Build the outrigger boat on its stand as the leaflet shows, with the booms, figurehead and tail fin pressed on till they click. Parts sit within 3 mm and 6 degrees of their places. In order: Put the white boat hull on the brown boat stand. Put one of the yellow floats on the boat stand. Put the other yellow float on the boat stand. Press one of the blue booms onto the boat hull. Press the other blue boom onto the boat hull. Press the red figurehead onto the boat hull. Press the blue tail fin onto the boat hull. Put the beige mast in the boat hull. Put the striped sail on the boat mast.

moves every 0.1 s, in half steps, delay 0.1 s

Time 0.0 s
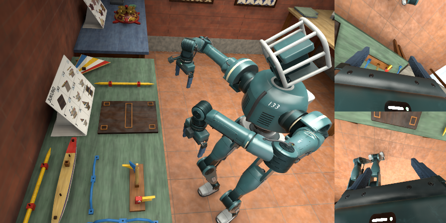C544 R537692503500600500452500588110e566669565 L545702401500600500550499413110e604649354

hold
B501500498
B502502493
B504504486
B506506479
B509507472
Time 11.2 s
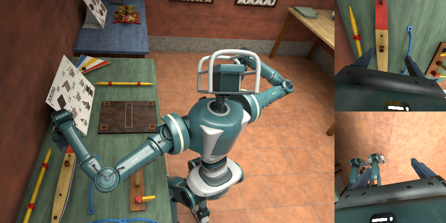C544 R620714533500600500587500548110e682691504 L407729398500600500600500499086e463698350

L470530435500480502500
L480520455500486502500
L491510477500494500495
L496504491498498500500
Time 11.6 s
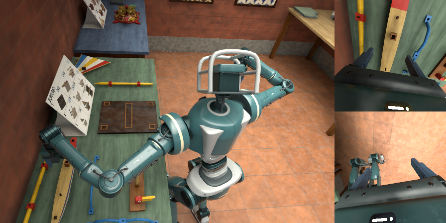C544 R620714533500600500587500548110e682691504 L402735385500600500599500512089e466696347

L500502500
hold
hold
hold
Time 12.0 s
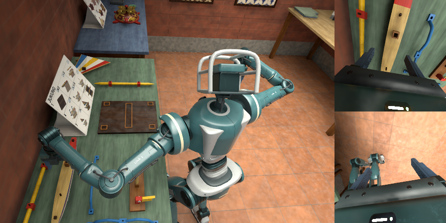C544 R620714533500600500587500548110e682691504 L402735385500600500599500512084e466696347

Le502490498
Le503478495
Re502498498 Le503468497
Le505464497
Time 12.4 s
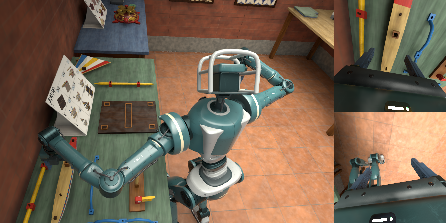C544 R620714533500600500587500548110e682691504 L402735385500600499599500512084e466692347

Le504462499
Le506462499
Le504462501
Le505460503
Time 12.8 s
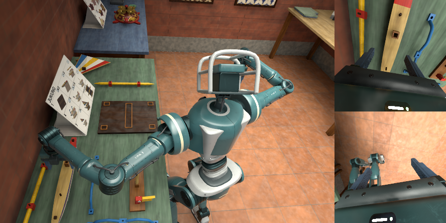C544 R620714533500600500587500548110e682691504 L402735385500600500599500512084e467684347

Re500500500 Le505460503
Le503460505
Re502494498 Le504458507
Le504460509
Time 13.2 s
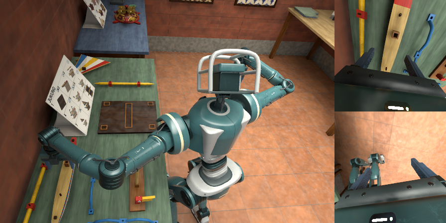C544 R620714533500600500587500548110e682691504 L402735385500600500599500512084e468675348

Le503460514
Le503466512
hold
hold
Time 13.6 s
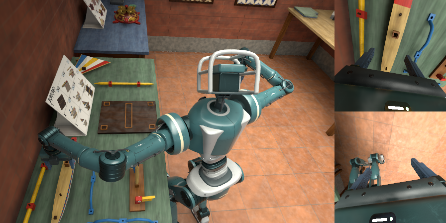C544 R620714533500600500587500548110e682692504 L402735385500600500599500512084e468669350

hold
L502514500502500500497
L504532499502500500490
L505550497500500498495
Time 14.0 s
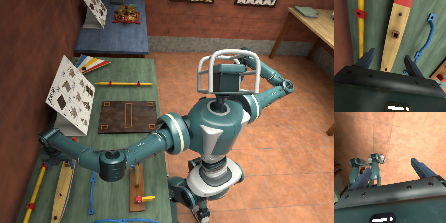C544 R620714533500600500587500548110e682692504 L402739385500600500599500512075e468669350

L505562497
L504570499500500500497
L502568500502500500496
L502554500
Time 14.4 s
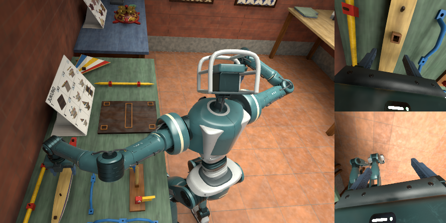C544 R620714533500600500587500548110e682692504 L403753385501600501599499512072e466672351

L500538500
L500520500
hold
hold
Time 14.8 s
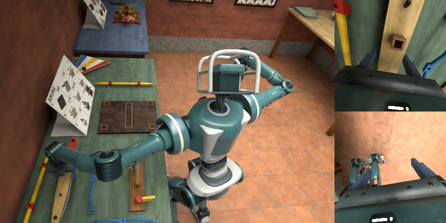C544 R620714533500600500587500548110e682692504 L403757385501600501599499512072e465673352

hold
L500498498500500500460
L500500500500500500460
L500500500500500500460
L500500500500500500460
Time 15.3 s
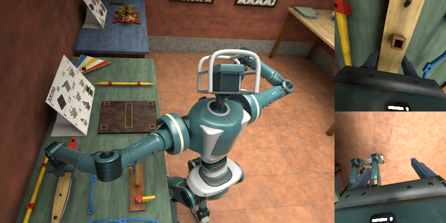C544 R620714533500600500587500548110e682692504 L403757385501600501599499512052e465673352

L500500500500500500460
L500500500500500500490
L500500500500500500490
L500500500500500500490
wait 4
L500478500
L502454500498500502500
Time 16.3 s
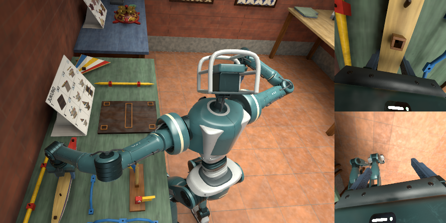C544 R619714533500600500587500548110e682692504 L403756385501600501599499512051e465673352

L509428502
L520416508
L545428517e537474480
L569452526
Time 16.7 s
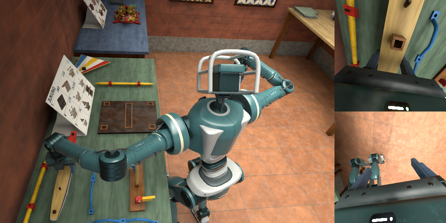C544 R619714533500600500587500548110e682692504 L410740387500600500599500512051e471667348

L577474537500500500500
L576486549
L569496563
L559498573
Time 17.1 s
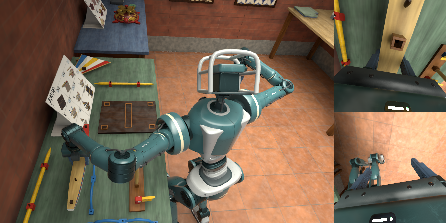C544 R620714533500600500587500548110e682691504 L423737396500600499599501512051e477662346

L551500583e474508514
L546500588
L540498590500500500500
L537498588
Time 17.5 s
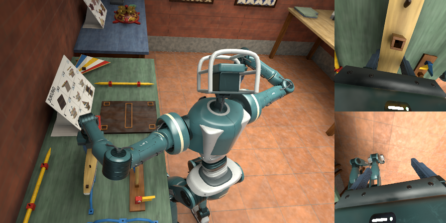C544 R620714533500600500587500548110e682691504 L434738416500600499599500513051e470665350

L535500589
L532502589
L527502588
L524502591
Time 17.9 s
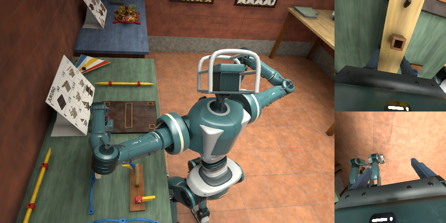C544 R620714533500600500587500548110e682691504 L440738432500600499599500513051e457674360

L522502593
L520504594
L522504593
L524504593e469610611
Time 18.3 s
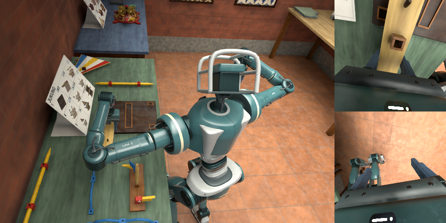C544 R619714533500600500587500548110e682691504 L444739452500600499599500513051e445700378

L528504592e480564607
L530504590e486528597
Re502498498 L533506589e489506590
L533508589e492494586
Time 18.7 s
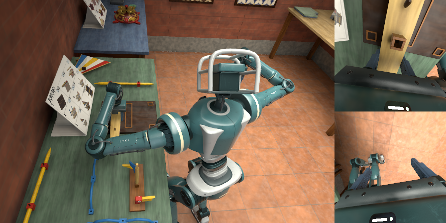C544 R620714533500600500587500548110e682691504 L451741473500600499599500513051e441709400

L535510587e495486581
Re500500500 L535514587e501480580
L536520582
L535526576
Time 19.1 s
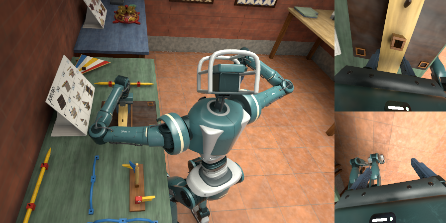C544 R620714533500600500587500548110e682691504 L457744489500600499599501513051e442706418

L526532556
L515532534
L507520513
hold
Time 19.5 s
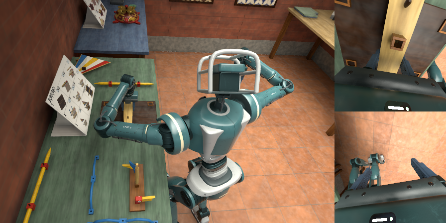C544 R620714533500600500587500548110e682691504 L461750497500600499599500513051e444710426

hold
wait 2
L500500498502500498500
L501500496503502497500
hold
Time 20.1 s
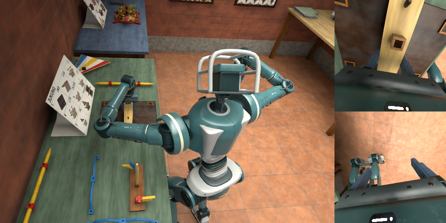C544 R620714533500600500587500548110e682691504 L461751497501600500599499512051e444710424

L500498500502500500500
hold
hold
L500500500
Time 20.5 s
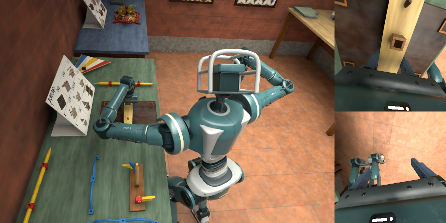C544 R620714533500600500587500548110e682691504 L461751497501600501599499512051e444710424

L502502500
L502504500
L502506500
L500506500
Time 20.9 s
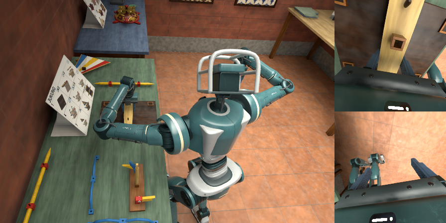C544 R620714533500600500587500548110e682691504 L462752497501600501599499512051e444710424

L500506500
L500504500
L500502500
hold
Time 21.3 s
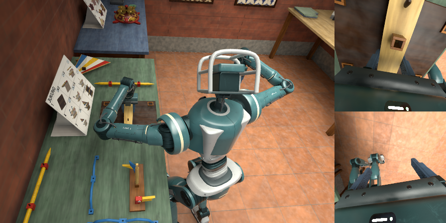C544 R620714533500600500587500548110e682691504 L461753497501600501599499512051e444711424

hold
L500504500
L500508500
L502512500
L502514500
L502516500
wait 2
L502508500
L502506500498500500519
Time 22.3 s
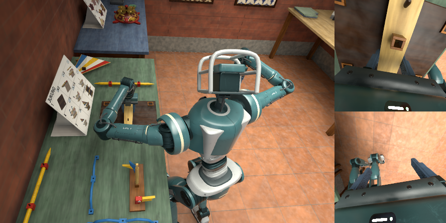C544 R620714533500600500587500548110e682691504 L461753497501600502599499512051e444711424

L502504500
L500500500
hold
hold
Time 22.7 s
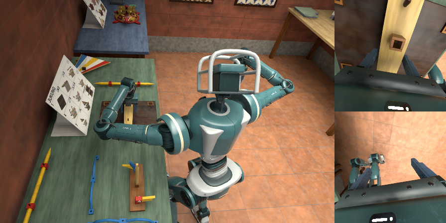C544 R620714533500600500587500548110e682691504 L462753497501600501599499512070e444711424

hold
R500496500e500496500 L500496500
R500484500e500484500 L500484500e498478498
R500468500e500466500 L500468500e498462498
R500454500e498460502 L500454500e500454498
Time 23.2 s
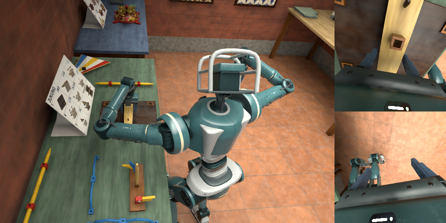C544 R620712533500600500587500548110e682688504 L462751497501600501599499512070e444707424

R500444500e494462510 L500444500e500452500
R500446500e495462507 L500446500e500452500
R500450500e497458505 L500450500e500452500
R500456500e500452500 L502456500e500454500
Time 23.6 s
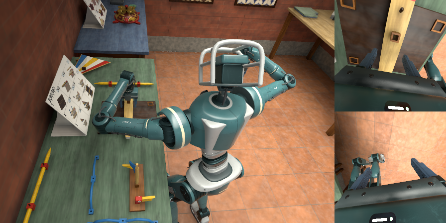C544 R620701533500600500587500548110e681680505 L462740497501600501599499512070e444697424

R500464500e507444492 L500462500e500458498
R500478500e508452488 L500478500e500470498
hold
hold
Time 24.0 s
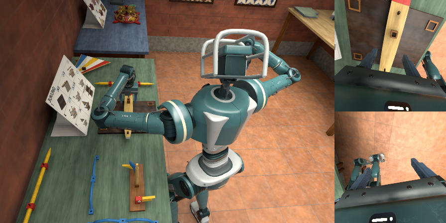C544 R620694533500600500587500549110e682671504 L462733497501600501599499512070e444690424

hold
hold
hold
L490498480500500500503
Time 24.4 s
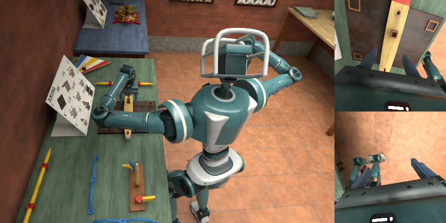C544 R620694533500600500587500548110e682671504 L462733497501600501599499512070e444690424

L477498458500500500496
L461500433500500502500
L452500418499500504491
L448500411
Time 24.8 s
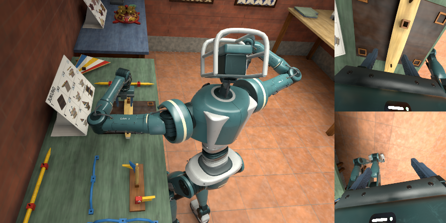C544 R620694533500600500587500548110e682671504 L453733482499600501599501512063e441688410

L447500413498500502497
L446500411498500502500
L444500412498500502500
L444500412498500502500
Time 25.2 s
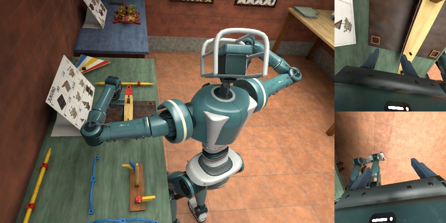C544 R620694533500600500587500548110e682671504 L441733464497600500599503512060e442682390

L444500412499500504496
L444500412499500504500
L444500412
L444502412498500502500
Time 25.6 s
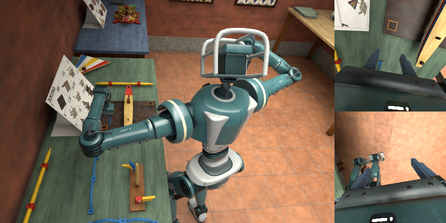C544 R620694533500600500587500548110e682671504 L430733445495600500599505512056e447674373

L445504414499500504495
L445506414
L445506414499500504500
L441506415e532472458
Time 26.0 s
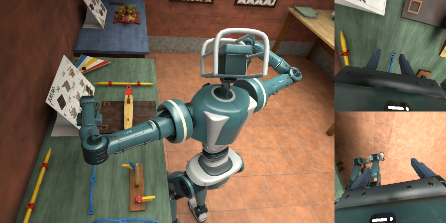C544 R620694533500600500587500548110e682671504 L419734429492600499599508512051e454665361

L441508415499500504496
L439510417
L439512417499500504500
L438512419
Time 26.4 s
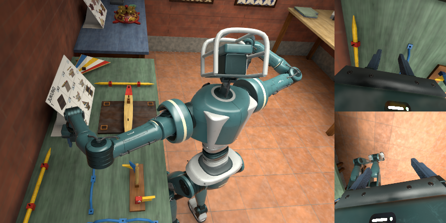C544 R620694533500600500587500548110e682671504 L407736412490599499599510512047e459661356

L436514420499502504496
L435520424
L435526424499500504500
L433532428499500504500e490520508
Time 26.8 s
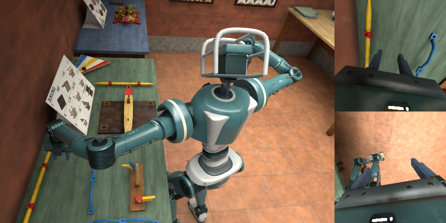C544 R620694533500600500587500548110e682671504 L393741395488599499599512511043e459660355

L434538430499500504496
L433542435501500504500
L435542436499502504500
L448534450499502504500
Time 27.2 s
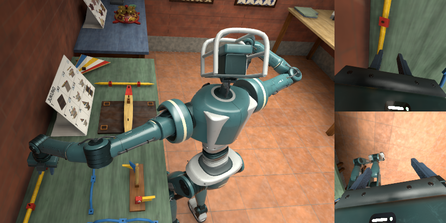C544 R620694533500600500587500548110e682671504 L379749381485599499598515510039e454666360

L464524467
L480514484
hold
hold
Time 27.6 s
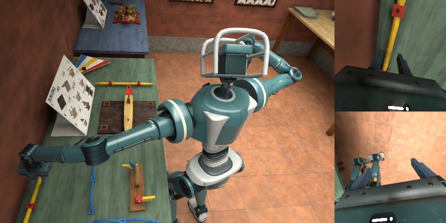C544 R620694533500600500587500548110e682671504 L374752376484599499598516510039e452670364

hold
hold
L496512501500500502503
L494524499500500502497
L489538498
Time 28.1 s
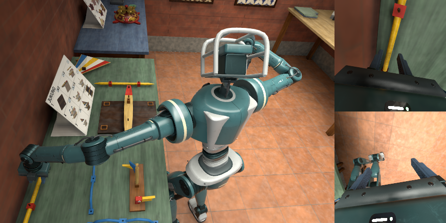C544 R620694533500600500587500548110e682671504 L373755376483599499598517510039e451670365

L487544499498498502496
L490540500
L494528499500500500500
L498514498
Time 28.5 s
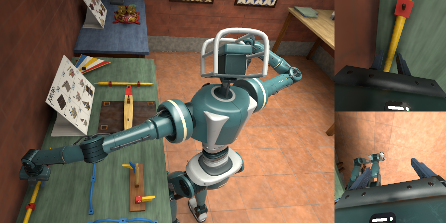C544 R620694533500600500587500548110e682671504 L371763376483599499598517510035e448675369

hold
hold
hold
L500502500500500500497
L500502500500500500465
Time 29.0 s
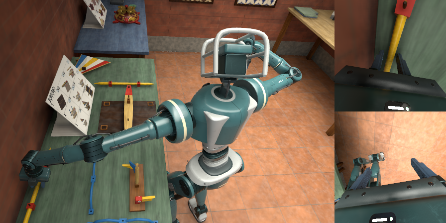C544 R620694533500600500587500548110e682671504 L371763376483599499598517510032e448675370

L500502500
hold
hold
hold
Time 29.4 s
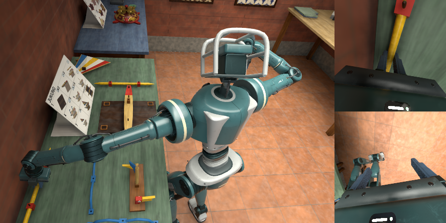C544 R620694533500600500587500548110e682671504 L371764376483599499598517510017e448675370

hold
L502480500
L506456501
L523434503
L541426508
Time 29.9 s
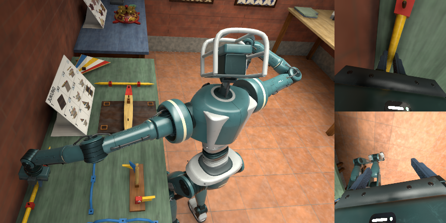C544 R620694533500600500587500548110e682671504 L372758376483599498598517510017e451670365

L560432514e548452437
L574448521500500498500
L584468529
L587482534
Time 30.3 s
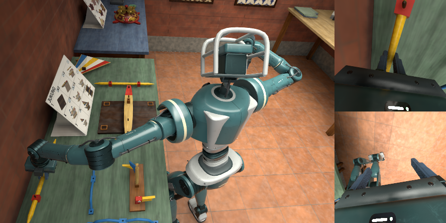C544 R620694533500600500587500548110e682670503 L388744380483598498598517510017e461660353

L585490543
L580496550502498500500
L576498559
L573498564
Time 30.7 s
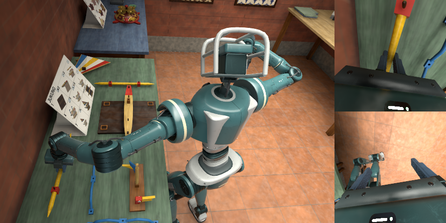C544 R620694533500600500587500548110e682670503 L405743390482598498598518511017e467654349

L566498570500498498500e500498502
L561498573
L552500579
L542500583
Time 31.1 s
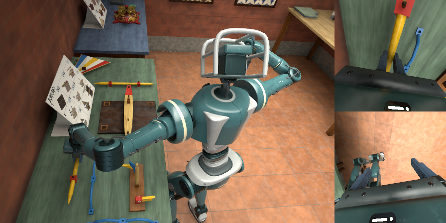C544 R620694533500600500587500548110e682672504 L416742403483599498598517512017e465654351

L532500589
L524500593
L518500594
L516502595
